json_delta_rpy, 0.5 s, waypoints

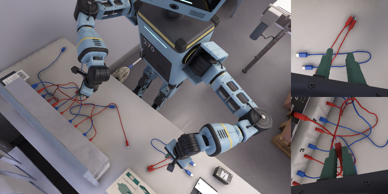R 544 -40 191, 36 -35 -86, -70 -71 -1, 11. L 386 479 150, 10 0 -100, 0 -100 0, 27. Base. Camera 685 452 1008, -42 -30 -86, -76 63 15

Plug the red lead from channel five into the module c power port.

{"right": {"position": {"x": 26.4, "y": 62.2, "z": 29.9}, "rotation": {"roll": -0.2, "pitch": 0.2, "yaw": 43.0}, "grip": 0.00}, "left": {"position": {"x": 0.0, "y": -0.2, "z": 0.1}, "rotation": {"roll": 0.0, "pitch": -0.1, "yaw": 0.0}}}
